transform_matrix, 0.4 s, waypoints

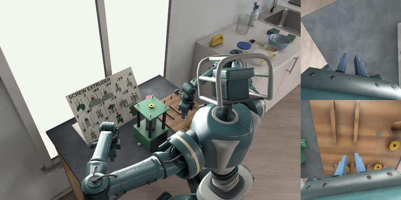R 349 -174 38, 0 0 -100, 25 -97 0, 25. L 352 340 85, 1 0 -100, 84 -54 1, 22. Base. Camera -268 654 1090, 55 -49 -68, -65 -76 2
right matrix: 0.968 0.253 0.002 0.349 0.253 -0.968 -0.002 -0.174 0.001 0.003 -1.000 0.038; gripper: 0.025
left matrix: 0.543 0.840 0.014 0.352 0.840 -0.543 -0.001 0.340 0.007 0.013 -1.000 0.085; gripper: 0.022
base: 0.000 0.000 0.000

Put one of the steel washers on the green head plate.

right matrix: 0.967 0.256 0.006 0.349 0.256 -0.967 -0.002 -0.176 0.005 0.003 -1.000 0.011
left matrix: 0.543 0.839 0.014 0.352 0.840 -0.543 -0.001 0.340 0.007 0.013 -1.000 0.085
